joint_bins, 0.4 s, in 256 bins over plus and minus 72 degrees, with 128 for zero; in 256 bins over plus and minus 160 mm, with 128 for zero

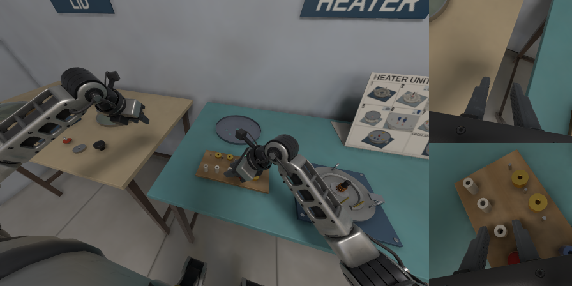R joints 32 10 -43 104 -135 85 -20, 419 54 838, 15 55 -82, 96 -27 0, 34. L joints 10 66 3 120 -126 85 35, 452 402 955, 56 9 -82, 16 -99 0, 30. Torso joints 379. Base. Head 17 44. Camera 119 24 1256, 69 21 -70, 29 -96 0

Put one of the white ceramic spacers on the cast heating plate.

127 128 128 128 127 127 129 22 128 128 128 128 128 128 128 70 128 128 128 128 128 128
